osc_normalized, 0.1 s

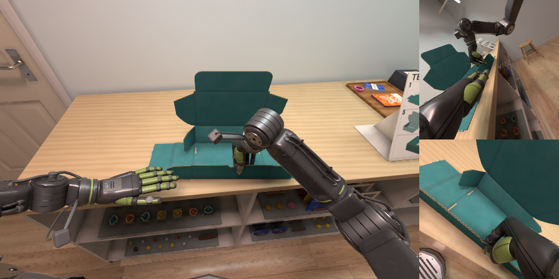R 447 -4 904, -26 -6 -96, 92 29 -26, 0, tips 16 38 124, 21 51 126, 5 51 126, -12 47 120, -27 48 109. L 298 238 879, 20 -31 -93, -50 78 -37, 30, tips 55 -103 75, 27 -144 97, 5 -154 101, -18 -145 97, -40 -123 85. Base. Head 12 46. Camera 99 18 1382, 68 14 -72, 20 -98 0

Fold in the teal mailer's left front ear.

[0.000, 0.000, 0.000, 0.000, 0.000, 0.000, 1.00, 0.000, 0.000, 0.000, 0.000, 0.000, 0.000, 0.000, 0.000, 0.000, 0.000, 0.000, 0.000, 0.000, 0.000, 0.000, 0.000, -0.002, -0.060, 0.000, 0.000, 0.000, 0.38, 0.000, 0.000, 0.000, 0.000, 0.000, 0.000, 0.000, 0.000, 0.000, 0.000, 0.000, 0.000, 0.000, 0.000, 0.000, 0.000, 0.000, 0.000, 0.000, 0.000]
